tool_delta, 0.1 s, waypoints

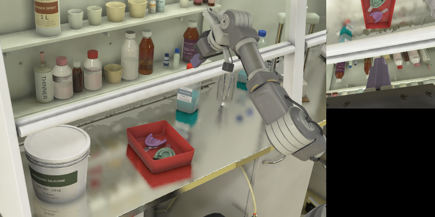R 135 595 1373, -40 77 51, -78 1 -62, 0. Camera 1869, 3 49 87, 100 -6 0

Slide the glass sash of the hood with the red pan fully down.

R493501509500500500501
